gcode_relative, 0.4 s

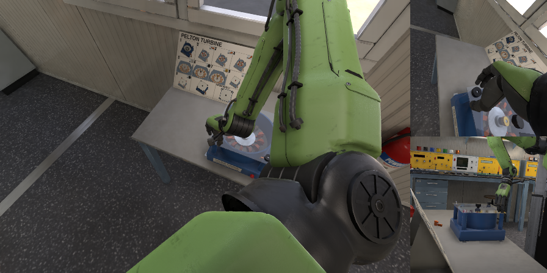R 371 -294 175, -5 -2 -100, 98 -21 -4, 44, tips 15 17 124, 24 76 125, 6 77 125, -10 40 66. Base. Head -37 57. Camera 105 -43 749, 43 -33 -84, -61 -80 0

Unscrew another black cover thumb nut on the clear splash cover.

G91 G1 X1.4 Y0.2 Z-0.7 A0.0 B0.0 C0.0 S39.2
M100 (thumb) 0.1 3.7 0.0
M100 (index) 0.1 -4.5 -0.1
M100 (middle) -0.2 -4.0 -0.7
